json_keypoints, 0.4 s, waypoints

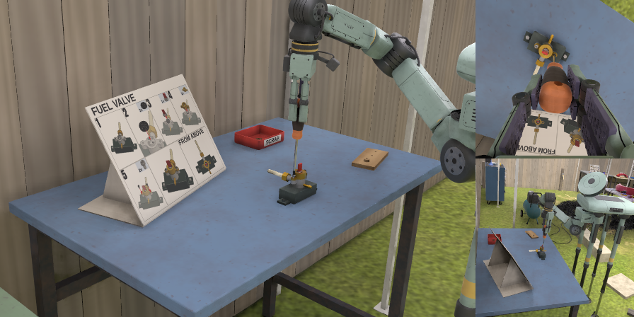R 551 271 237, 1 0 -100, -56 83 0, 32. Base. Camera -384 1311 631, 70 -63 -35, -66 -75 3
{"arm": {"points": [550.3, 270.4, 357.4, 565.7, 249.3, 237.5, 536.9, 292.3, 237.3]}, "base": [0.0, 0.0, 0.000]}

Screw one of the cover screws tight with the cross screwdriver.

{"arm": {"points": [551.6, 272.2, 355.4, 551.5, 262.3, 235.4, 552.1, 282.2, 235.4]}, "base": [-0.1, 0.0, 0.000]}
